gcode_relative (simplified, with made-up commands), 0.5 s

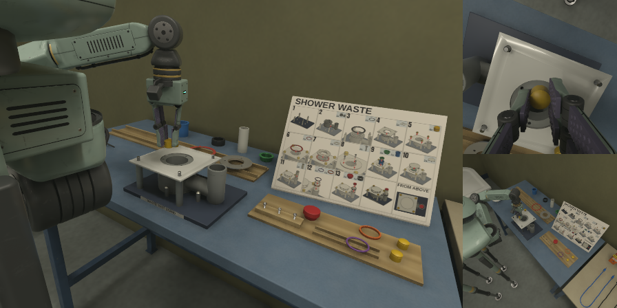R 524 63 1021, 0 -1 -100, -35 94 -1, 20. Base. Camera 40 -398 1252, 81 46 -37, 52 -85 7

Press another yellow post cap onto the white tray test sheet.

G91 G1 X-24.3 Y70.0 Z-25.9 A0.0 B0.3 C7.6 S0.0
